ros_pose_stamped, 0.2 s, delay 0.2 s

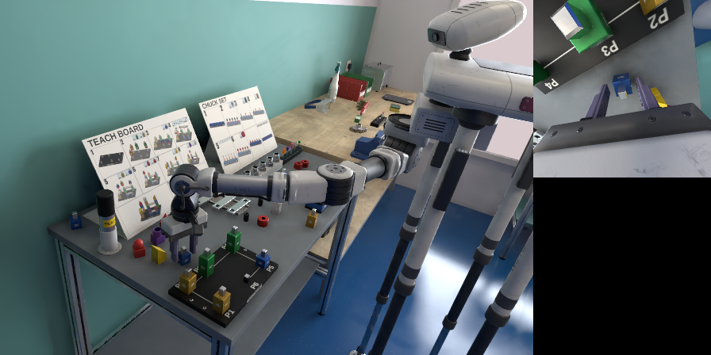R 717 480 911, 0 0 -100, 42 91 0, 46. Base. Camera 304 1162 1579, 26 -85 -47, -93 -35 12
pose: {position: {x: 0.7171, y: 0.4797, z: 0.9111}, orientation: {x: 0.213, y: 0.977, z: -0.001, w: 0.002}}
gripper: {position: 0.0464}
base: {forward: 0.0000, left: 0.0000, turn_left: 0.000}

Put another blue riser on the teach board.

pose: {position: {x: 0.7173, y: 0.4798, z: 0.8994}, orientation: {x: 0.213, y: 0.977, z: 0.000, w: 0.003}}
gripper: {position: 0.0064}
base: {forward: 0.0000, left: 0.0002, turn_left: 0.000}
